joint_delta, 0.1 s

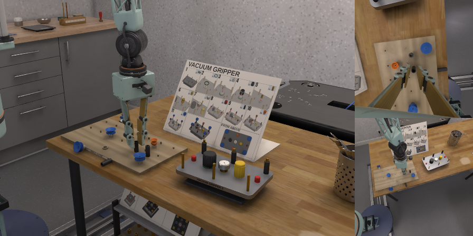R joints -31 55 119 2 6 44, 588 339 61, 0 0 -100, -26 -97 0, 26. Torso joints 252. Base. Camera 1532 -523 650, -61 70 -37, 75 66 0

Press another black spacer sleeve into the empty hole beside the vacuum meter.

R499503501502494499500 B500500500
